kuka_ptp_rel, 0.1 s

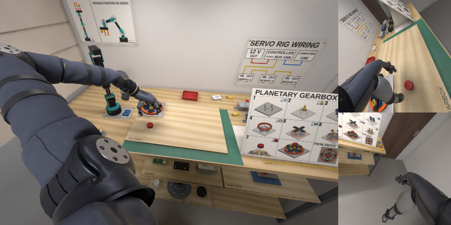R joints 38 123 -29 123 107 -52 18, 388 -435 268, 0 0 -100, 100 0 0, 96, tips 15 -12 123, 21 106 124, 4 106 125, -13 107 122, -28 104 102. L joints 38 116 -66 102 143 -37 -63, 352 552 95, 0 0 -100, -91 42 0, 67, tips 15 -7 124, 23 -87 125, 6 -91 125, -10 -40 66, -21 -40 59. Torso joints 585. Base. Head 52 40. Camera 102 66 547, 47 60 -64, 79 -62 0

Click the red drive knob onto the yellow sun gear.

R: PTP_REL {A1 0.18, A2 0.01, A3 -0.25, A4 -0.06, A5 0.07, A6 0.05, A7 -0.20}
L: PTP_REL {A1 0.34, A2 -0.68, A3 -1.39, A4 0.28, A5 -0.39, A6 1.31, A7 -0.34}
L: GRIP(53.3)
L: SET_thumb({thumb_x -0.1, thumb_y -3.7, thumb_z 0.0})
L: SET_index({index_x 0.0, index_y 2.0, index_z 0.1})
L: SET_middle({middle_x 0.0, middle_y 2.2, middle_z 0.1})
